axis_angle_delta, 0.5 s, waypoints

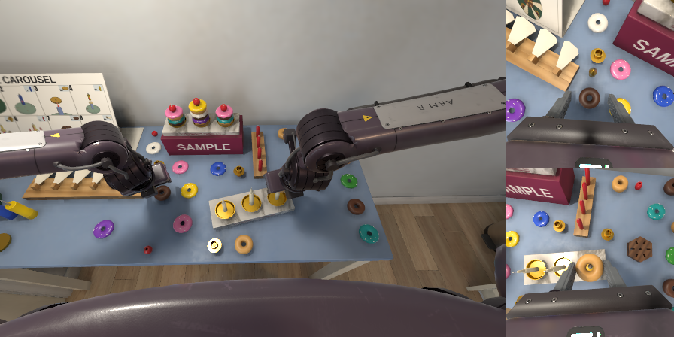R 418 -87 121, 42 10 -90, 22 -98 0, 51. L 456 276 69, 39 15 -91, 38 -93 0, 68. Base. Head -2 56. Camera 126 -2 630, 55 -2 -83, -4 -100 0

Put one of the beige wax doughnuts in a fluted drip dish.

right position: 0.0 0.0 -1.2; gripper: 4.7
left position: -0.1 -0.1 0.1
base: 0.0 0.0 0.0
